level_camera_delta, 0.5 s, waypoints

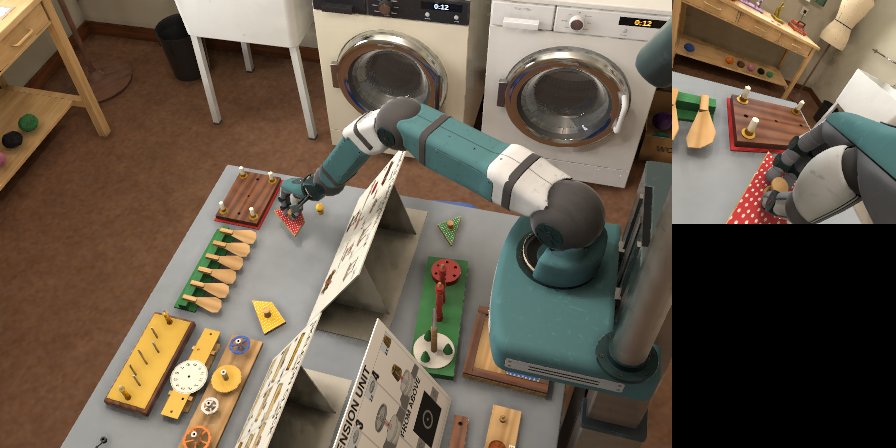R -251 1337 1187, -23 97 -6, -55 -8 83, 8, tips 15 34 124, 24 57 125, 6 58 125. Base. Camera 2218, -8 76 65, 100 10 0

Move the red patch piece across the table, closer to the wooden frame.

R614343495498514499492t500504499i500498499m500497499 B500500500
